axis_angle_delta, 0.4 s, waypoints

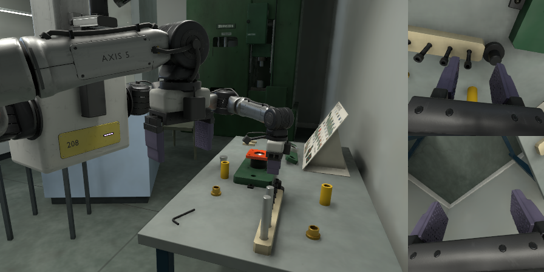R 504 -126 1139, 0 0 -100, 30 95 0, 94. L 520 393 934, -1 0 -100, -20 98 0, 47. Base. Camera 791 -517 1288, -50 82 -26, 85 52 1

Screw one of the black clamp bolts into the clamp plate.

right position: 0.0 0.0 -0.1; rotation: 0.95 0.32 0.06 0.1
left position: 0.7 -1.1 -0.5; rotation: -0.28 -0.95 -0.15 0.1
base: 0.0 0.0 0.0
